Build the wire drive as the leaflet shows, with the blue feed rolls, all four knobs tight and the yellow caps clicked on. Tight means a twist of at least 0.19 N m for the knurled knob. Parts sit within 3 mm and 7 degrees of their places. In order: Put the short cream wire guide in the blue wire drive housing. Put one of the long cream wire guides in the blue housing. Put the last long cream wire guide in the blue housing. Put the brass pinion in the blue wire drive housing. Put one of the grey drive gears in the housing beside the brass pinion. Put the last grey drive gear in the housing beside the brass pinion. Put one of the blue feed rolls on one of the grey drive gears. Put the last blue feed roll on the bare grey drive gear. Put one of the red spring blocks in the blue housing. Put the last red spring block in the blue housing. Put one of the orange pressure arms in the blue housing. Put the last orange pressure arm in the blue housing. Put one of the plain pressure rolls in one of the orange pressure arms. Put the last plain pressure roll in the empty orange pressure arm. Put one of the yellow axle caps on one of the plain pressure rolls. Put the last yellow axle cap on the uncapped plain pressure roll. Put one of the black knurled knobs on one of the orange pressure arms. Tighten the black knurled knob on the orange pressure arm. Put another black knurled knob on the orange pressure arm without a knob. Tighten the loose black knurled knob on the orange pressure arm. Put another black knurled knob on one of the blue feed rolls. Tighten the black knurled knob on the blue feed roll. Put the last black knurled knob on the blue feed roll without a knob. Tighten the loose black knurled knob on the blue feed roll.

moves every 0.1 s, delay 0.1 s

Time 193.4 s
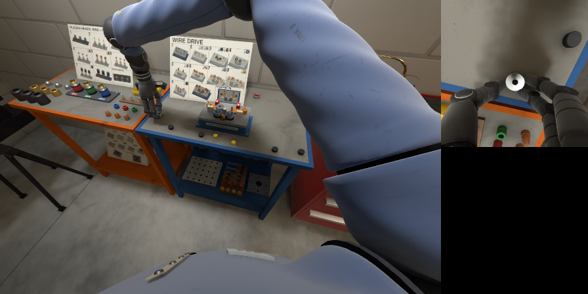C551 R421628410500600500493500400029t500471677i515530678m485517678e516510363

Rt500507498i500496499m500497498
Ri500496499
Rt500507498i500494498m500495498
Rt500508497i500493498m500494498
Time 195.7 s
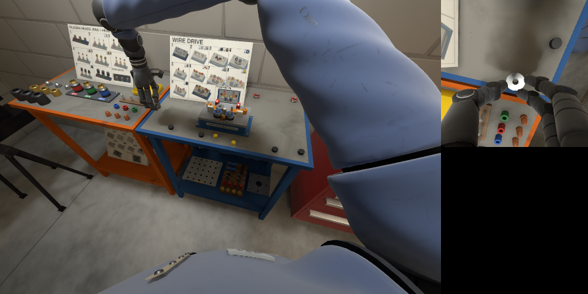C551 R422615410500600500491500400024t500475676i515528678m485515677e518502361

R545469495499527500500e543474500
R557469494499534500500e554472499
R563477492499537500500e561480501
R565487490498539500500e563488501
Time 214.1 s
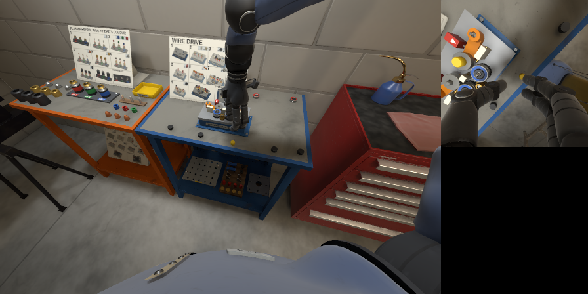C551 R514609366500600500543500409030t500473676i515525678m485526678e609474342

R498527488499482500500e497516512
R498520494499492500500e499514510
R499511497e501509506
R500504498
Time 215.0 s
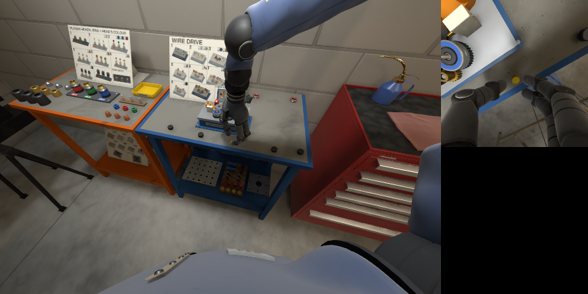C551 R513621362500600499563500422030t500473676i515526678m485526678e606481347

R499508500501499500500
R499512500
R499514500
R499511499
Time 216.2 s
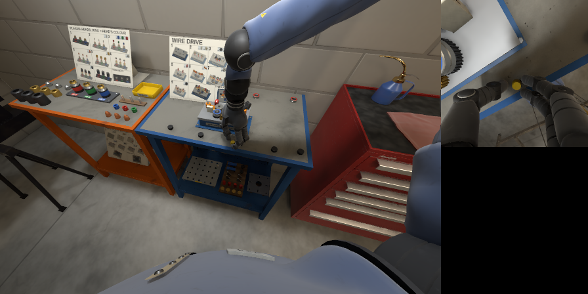C551 R513628362500600500563500423024t500476676i515523678m485523678e605485351

Rt500504500i500495500m500495500
Rt500504500i500495500m500495500
Rt500504500i500495500m500495500
Rt500504500i500495500m500495500
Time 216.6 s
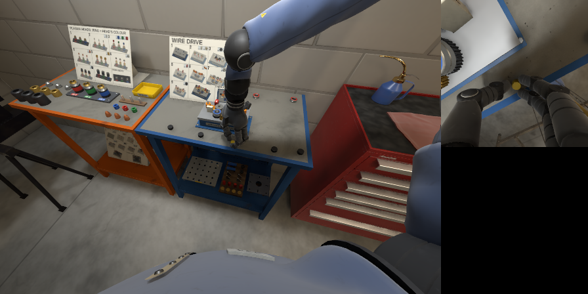C551 R513628362500600500563500423014t500481676i515517678m485517678e605485351

Rt500504500i500495500m500495500
Rt500499500i500498500m500500499
Rt500504498i500497498m500497498
Rt500509496i500494497m500494497
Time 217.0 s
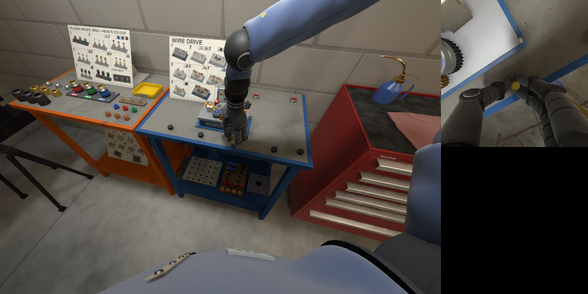C551 R513628362500600500563500423009t500483677i515514679m485514678e605485351

Rt500511496i500493497m500493498
Rt500508497i500495498m500495498
hold
Rm500494498
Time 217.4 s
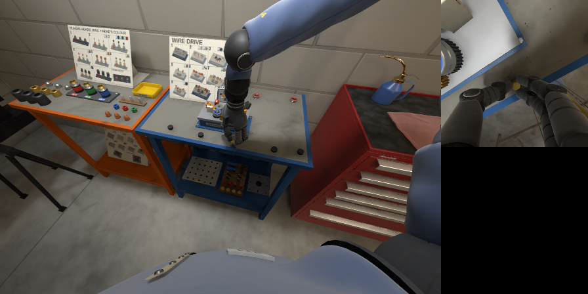C551 R513628362500600500563500423005t500485676i515513678m485514677e605485351

hold
hold
R499496499
R499493499
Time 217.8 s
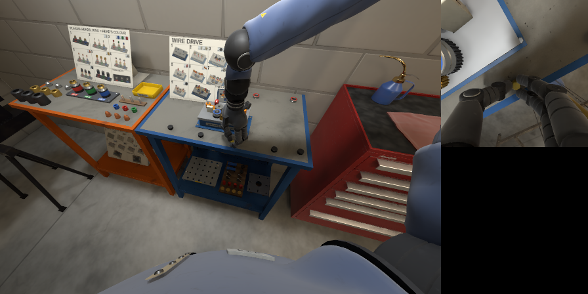C551 R513628362500600500563500423005t500485676i515513678m485513677e605485351

R499487498e504493494
R499482498e505490492
R499477499e506488490
R500476500i500494498e507488490
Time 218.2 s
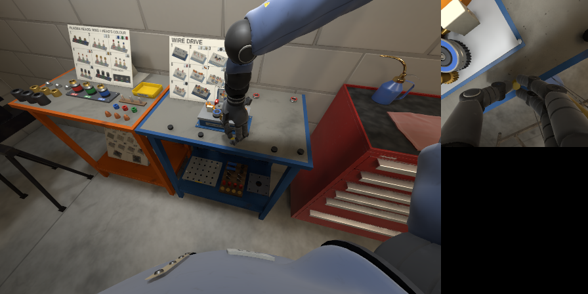C551 R513622362500600500563500423005t500485676i515513678m485513677e606482348

R500479500t500508497e506490491
R499486499e505494494
R499493499e503498497
R499497499
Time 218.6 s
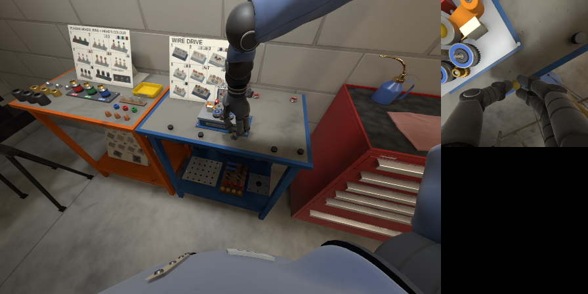C551 R513615362500600500563501423005t500485676i515513678m485513677e608477344

hold
hold
R496494505500499500500
R493488514500498500500
R487478530500496500500
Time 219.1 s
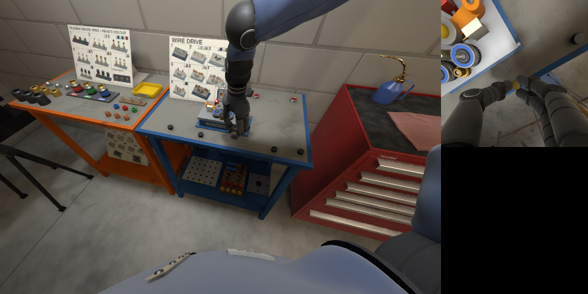C551 R513615362500600500563500423005t500485676i515513678m485513677e607476344

R482470544500495500500e485489500
R478470553500493500500e477488502
R476476555501492500500e472493506
R478486550501493500500t500509496i500493497m500493497e472500510
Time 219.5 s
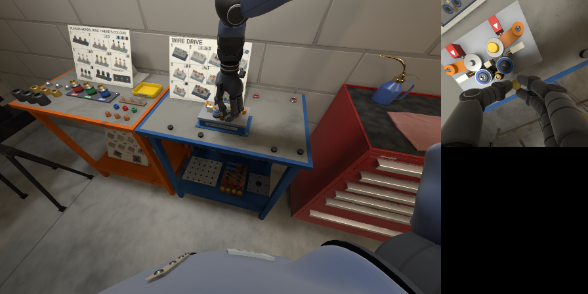C551 R508605377499600500568500427005t500485676i515513678m485513677e600472344

R482493543501494501500e475503511
R488499531502496501500t500510496i500492497m500492497
R493503519502498500500
R497507508501499500500
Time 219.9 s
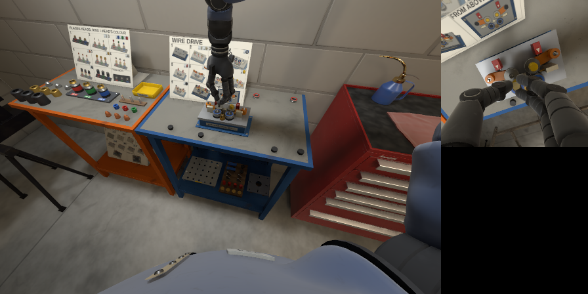C551 R499601399499600499575501434004t500486676i515512677m485513677e590472348

R498509502
R499506499
R499501498501500500500
hold
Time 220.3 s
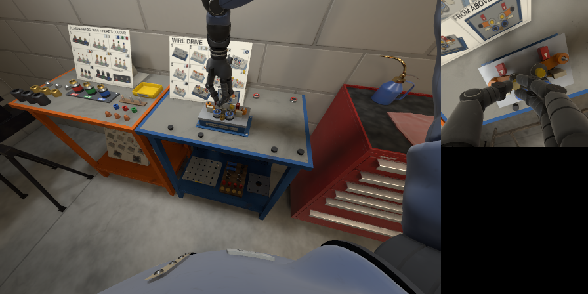C551 R499604401499600500576501435004t500486676i515512677m485513677e588475350

hold
R498500499
R498501498
R498501498
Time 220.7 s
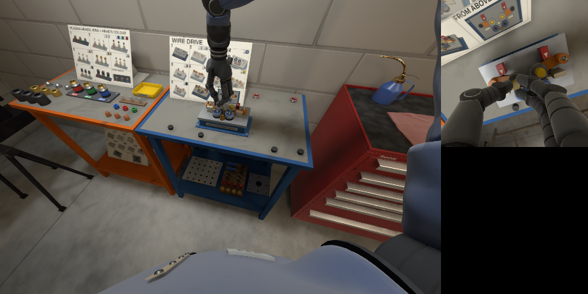C551 R498604401499600500576501435004t500486676i515512677m485513677e588475350

R498501498
hold
R499501499
R500501499
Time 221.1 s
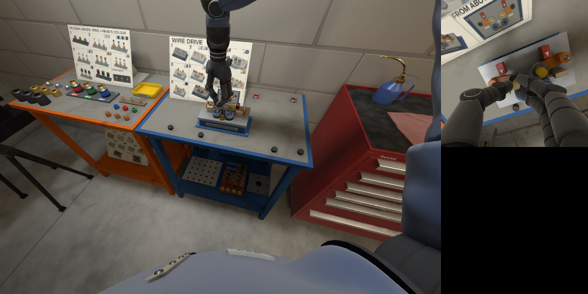C551 R498605401499600500576501435004t500486676i515512677m485513677e588475350

R500501499
R499501499
hold
hold
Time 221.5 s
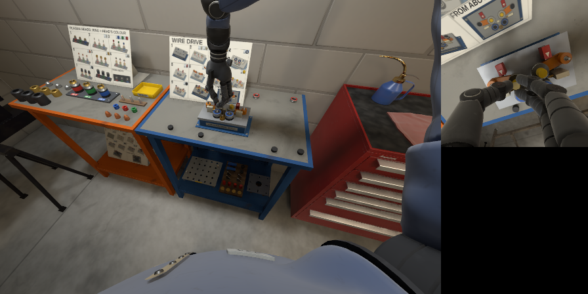C551 R498606401499600500576501435004t500486676i515512677m485513677e588476350

hold
R499500499t500508497i500494498m500494498
R500501500499500499500t500506498i500495499m500495499
R500502501
R500503500500500500500i500495498
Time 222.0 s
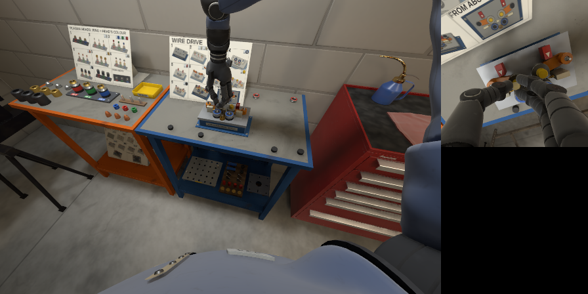C551 R498607401499600500576501435004t500486676i515512678m485513677e587476351

R500504499t500507497i500494498m500494498
R500505499t500508496i500493497m500493497
R500506500t500509496i500492497m500491497
R500506500
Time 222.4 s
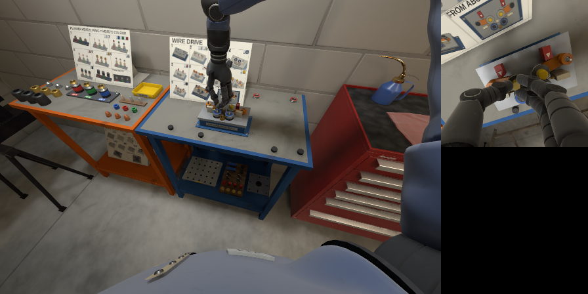C551 R499607402499600500576501435004t500486675i515512678m485513678e588477352

R500504500
R500502500
R500499500
R500497500
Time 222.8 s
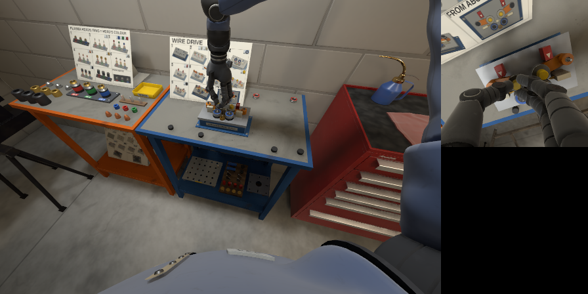C551 R499607402499600500576501435004t500486675i515513678m485514678e588477352

R499496499
R498495498
R498494498m500491496
R499494499
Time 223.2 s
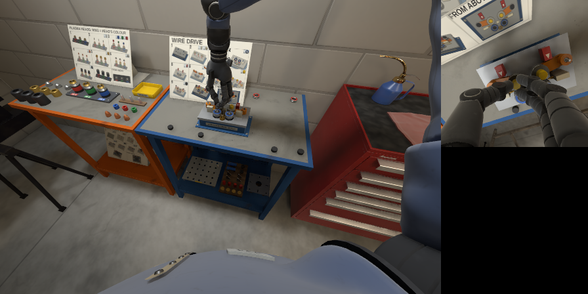C551 R499606401499600500576501435004t500487675i515512678m485513678e588476351

hold
hold
R499498499t500503499i500494497
hold
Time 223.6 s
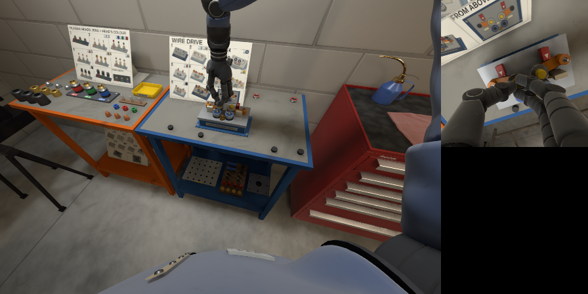C551 R499605402499600500576501435000t500493672i515510677m485508676e588476350

Rt500502500
Rt500497501i500498499m500501500
Rt500490503i500505500m500507501
Rt500485504i500510501m500512502
Rt500487503i500511501m500512502
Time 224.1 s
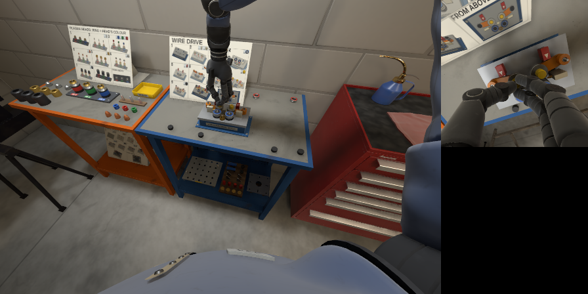C551 R499605402499600500576501435000t500491673i515511677m485509676e588476350

Ri500507501
Rm500503500
hold
hold
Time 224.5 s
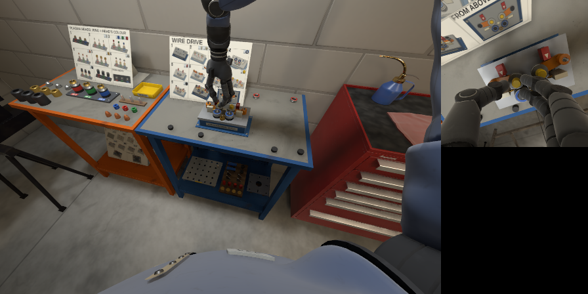C551 R499605402499600500576501435019t500478676i515520678m485521678e588476350

hold
R498495491500496500500t500493500i500507500m500507500
R496491482500492500500e500491494
R493491469500485500500t500494500
R489494459500479499500
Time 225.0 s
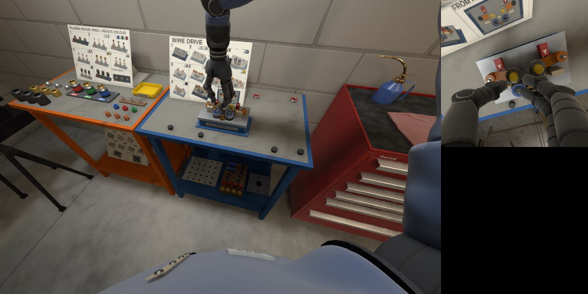C551 R498603397499600500581501441031t500473676i515526678m485526678e588474349

R479501454500473499500
R469507455500471500500
R463520464499473500500e469502508
R464531475499478500500
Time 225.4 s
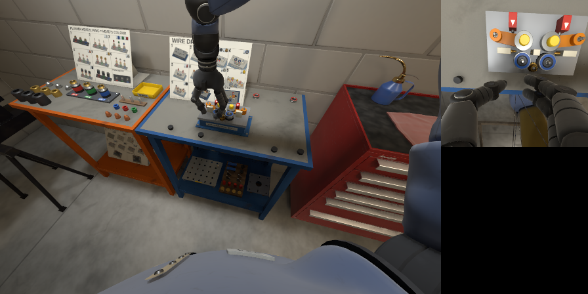C551 R490604381500600500596500472034t500471676i515527678m485528678e583469347

R471533485500484500500
R481527491500491500500
R491518495500496501500
R497510497
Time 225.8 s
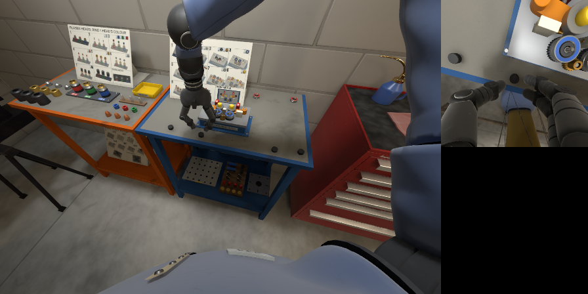C551 R479617373501600500600499496034t500471676i515527678m485528678e570473352

R499504498
R499500499500500500500
hold
hold
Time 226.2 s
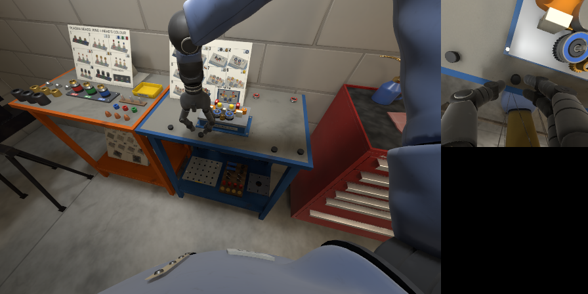C551 R478620373500600500600500498034t500471676i515527678m485528678e569476354

R499504499
R499510499
R498515499e494510506
R497516499
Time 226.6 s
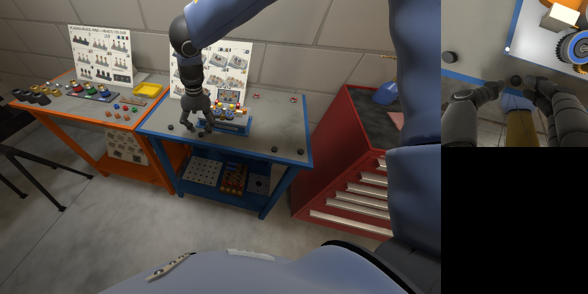C551 R478622373500600499600500498034t500471676i515527678m485528678e569477355

R497512499
R498507499
hold
R499501499
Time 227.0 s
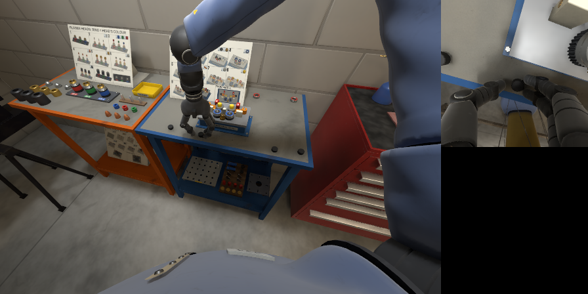C551 R477627373500600499600500498034t500471676i515527678m485528678e567480357

Rt500504500i500496500m500497500
Rt500505500i500495500m500496500
Ri500495500
Rt500505500i500495500m500496500
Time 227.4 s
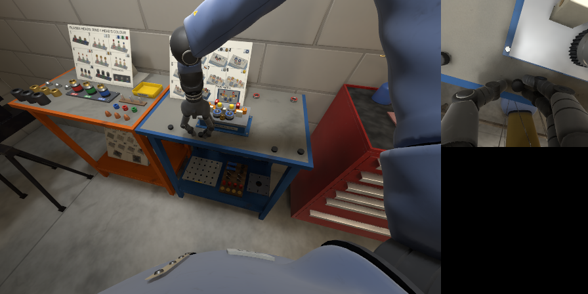C551 R477628373500600499600500498027t500475676i515524678m485525678e567480357

Rt500505500i500495500m500496500
Rt500505500i500495500m500496500
Rt500505500i500495500m500496500
Rt500505500i500495500m500496500
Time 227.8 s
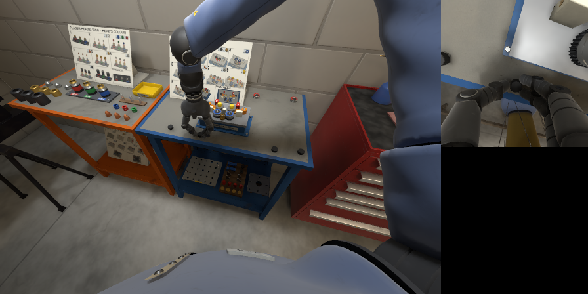C551 R477628373500600500600500498017t500480676i515519678m485521678e567480357

Rt500499500i500499500m500496500
Rt500503499i500497499m500499500
Rt500509496i500493497m500495498
Rt500514494i500490496m500493497
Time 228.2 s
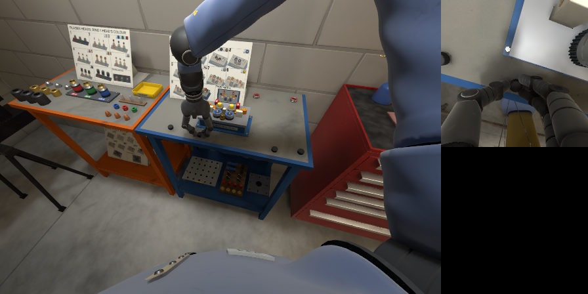C551 R477628373500600500600500498015t500481677i515517678m485519678e567480357

Rm500492497
Ri500489496m500491497
R500496498
R500493498t500511496
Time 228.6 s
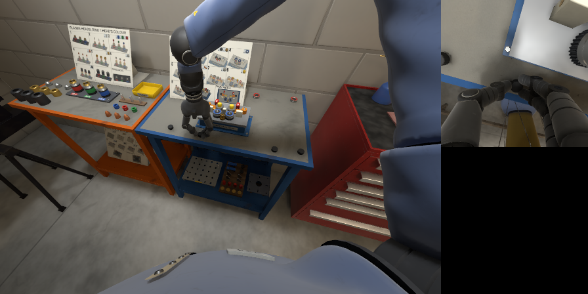C551 R477628373500600499600500498011t500483676i515516678m485518678e567480357

R500488499
R499483499
R499478499
R499475499
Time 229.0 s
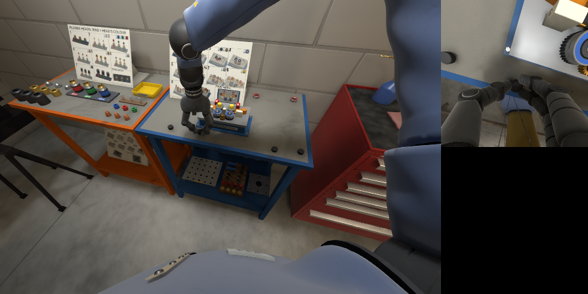C551 R477622373500600500600500497011t500483676i515516678m485518678e568478355

R499479499
R499486499e501492495
R499493499
hold
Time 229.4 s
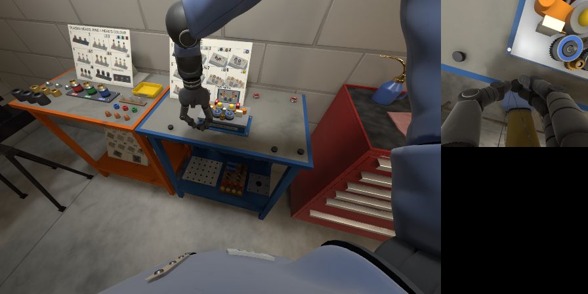C551 R477615373500600500600500498011t500483676i515516678m485518678e570473352

hold
R500494505500497499500
R502488512500492499500
R505479525500484499500
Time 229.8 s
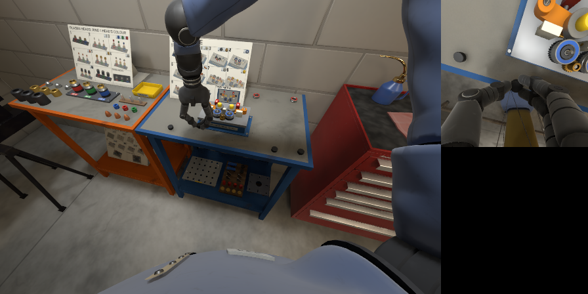C551 R477614374500600500600500499011t500483676i515516678m485518678e569472351

R508473536500477499500
R510472545500471498500t500512496m500491497e491482488
R511475549501469498500t500513495i500488496m500490496e486485490
R510483545501471498500e492500500
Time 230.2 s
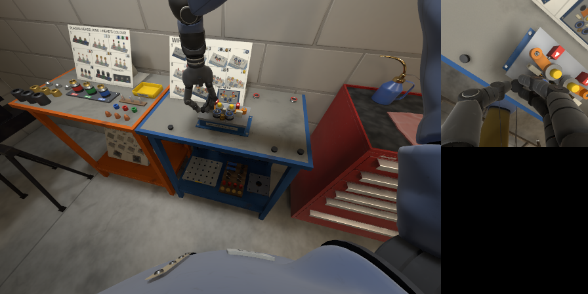C551 R481604391502600500593498536011t500483676i515516678m485518678e568466347

R509492538501477498500e501515511
R506500526501484498500e503519514
R503503515501491499500e501515511
R500506505501496499500e499510507
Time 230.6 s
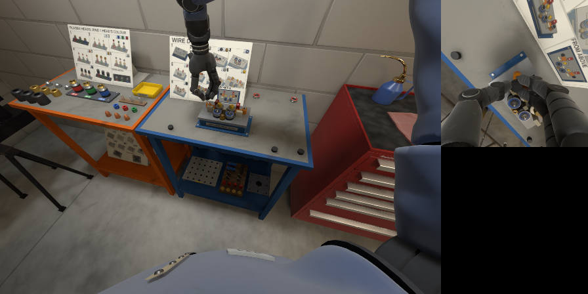C551 R485601405504600501579496562011t500483676i515516678m485518677e567468349

R498506500
R498504498
R499501499501500500500
hold
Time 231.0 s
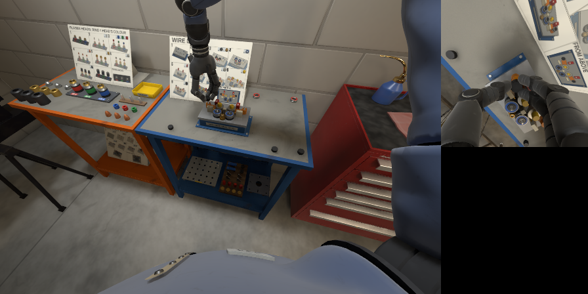C551 R485603406505600502577495563011t500483676i515516678m485518677e567470350

hold
R500499499
R500500499500500501500
R499501499
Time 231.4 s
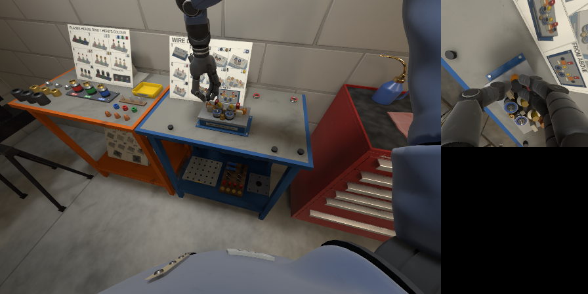C551 R485604407504600502577495563011t500483676i515516678m485518677e568470350

R499502499
R498503499
R498503499
R498504499
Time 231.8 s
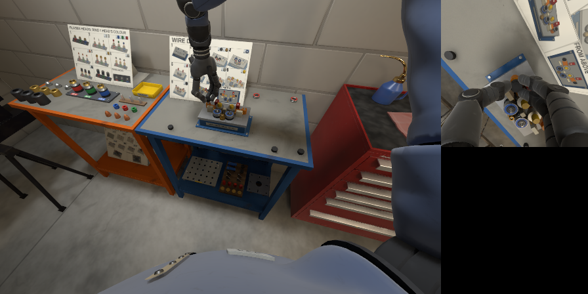C551 R485605407503600502577496563011t500483676i515516678m485518677e568471351

R499505499
R499504499
hold
Rt500511496i500490496m500491497
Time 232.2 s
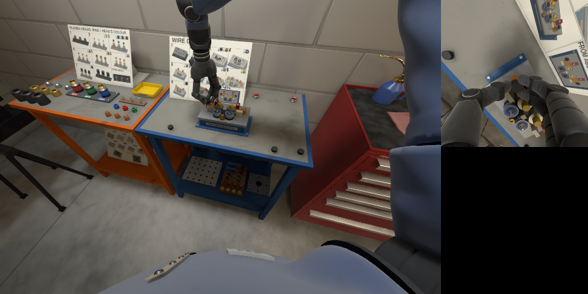C551 R485607407504600502577496563011t500483676i515516678m485518677e568473352

Rt500513495i500489495m500490496
R498499500501501500500
R497499500500507500500
R497499501500515500500
R497499501500522500500
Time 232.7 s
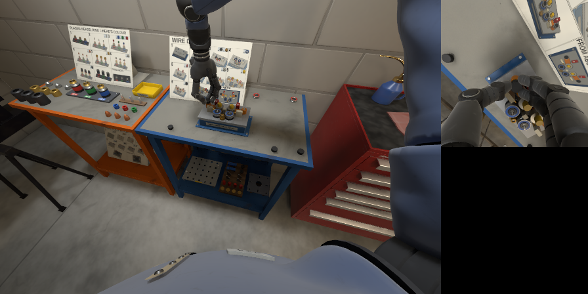C551 R485607407504600501582496558011t500484676i515516678m485519677e568473352

R498498501500528500500
R499496501500536502500
R500494500500543504500
R501494500500546503500e519516508
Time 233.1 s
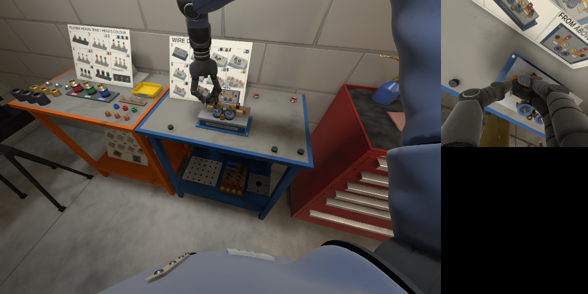C551 R485607407502600500599498516011t500484676i515516678m485519677e571478355

R500493500500546501500e511514507
R498494499501547500500e507514507
R499494500501549500500t500511495i500490496m500490497e507516507
R500494500500550500500e506516508
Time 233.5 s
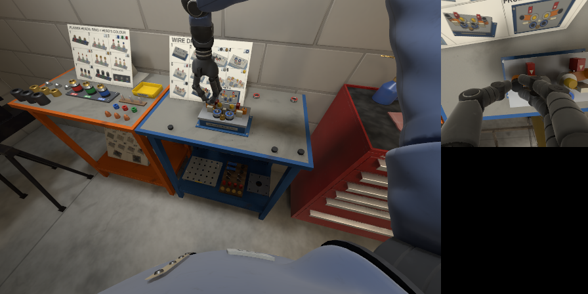C551 R485606407500600500591500458011t500484676i515516678m485519677e578484357

R499495499500551500500e505517508
R499495499500551500500t500510496m500491497e505516507
R500496499500551500500i500490497e504516507
R500496499500551500500t500509497i500491497m500492497e504516507
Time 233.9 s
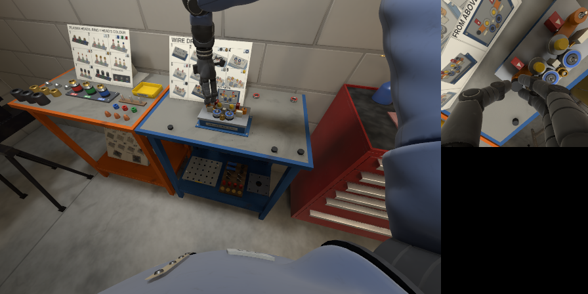C551 R486606408499600500530500404011t500483676i515516678m485518678e581491360

R499496499500551500500e503516507
R499496499500550500500t500508497i500492497m500493497e503516506
R499496499500550500500t500507497i500493497m500494498e502515506
R499496498500551500500t500506497i500494497m500495498e502514505
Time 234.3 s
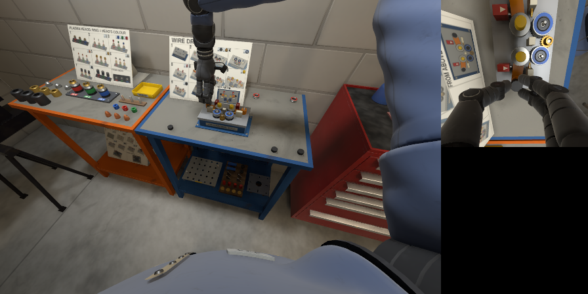C551 R487606407500600501457500410012t500483677i515516678m485518678e583497363

R499496498500550500500e502513505
R498496498500547500500m500496498e502514505
R498496499500545500500t500508497i500494498m500495498e500505502
R498497498500545500500t500511496i500492497m500494498e498495498
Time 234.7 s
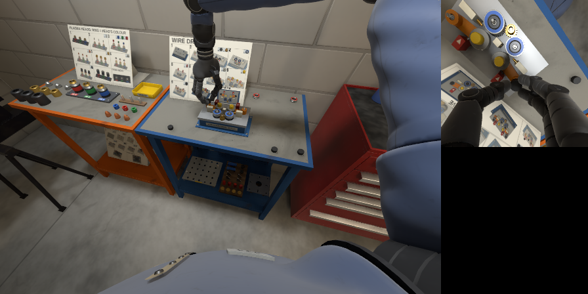C551 R487606407500600501409500460012t500482677i515516678m485517677e585502364

R498496498500545500500t500512495i500491497m500493498
R498496498500545500500e501506502
R498497498500545500500i500493497m500494498e500502501
R498497498500545500500t500511496m500495498e498494498
